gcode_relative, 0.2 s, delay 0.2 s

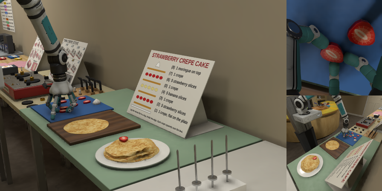R 548 237 10, 0 -1 -100, 81 -59 0, 32, tips 0 -27 132, 109 -35 132, 14 18 132, -13 18 132, -108 -35 133. Base. Camera -313 -1355 544, 62 74 -26, 75 -65 -6

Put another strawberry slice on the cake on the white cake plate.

G91 G1 X-1.7 Y-3.2 Z14.0 A0.0 B0.0 C0.0 S29.7
M100 (index) -2.4 0.5 1.9
M100 (little) 2.8 1.2 2.1
